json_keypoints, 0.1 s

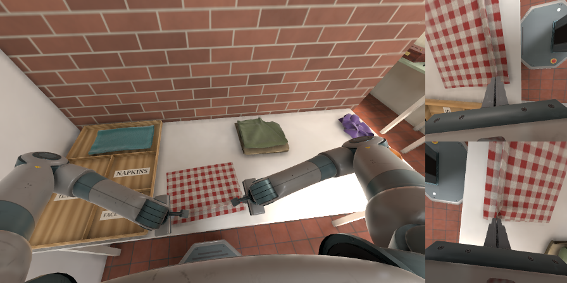R 354 -187 841, 22 1 -98, 97 5 22, 2. L 327 154 841, 22 1 -98, -97 -5 -22, 2. Base. Head -7 51. Camera 131 -9 1575, 63 -7 -78, -11 -99 0
{"right": {"points": [327.5, -188.6, 957.9, 343.4, -187.7, 838.5, 364.8, -186.6, 843.3]}, "left": {"points": [300.4, 152.6, 958.5, 316.3, 153.3, 839.0, 337.6, 154.4, 843.9]}, "base": [0.0, 0.0, 0.000], "head": [-0.114, 0.884]}

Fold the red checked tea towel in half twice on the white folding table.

{"right": {"points": [315.3, -189.4, 948.3, 329.8, -188.5, 828.6, 353.7, -187.3, 834.0]}, "left": {"points": [285.9, 153.1, 948.0, 302.0, 153.9, 828.6, 322.9, 155.0, 833.4]}}
